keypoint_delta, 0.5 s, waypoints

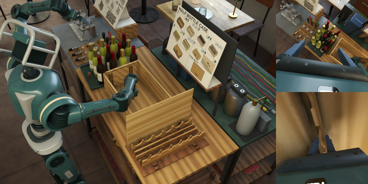R -83 1436 1287, -21 97 -11, 85 23 48, 24. L -352 956 1525, 36 76 54, 83 0 -56, 110. Base. Camera 1483, 0 72 70, 100 0 0

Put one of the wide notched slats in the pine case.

R519335511499498500499499499 L500500500 B500500500
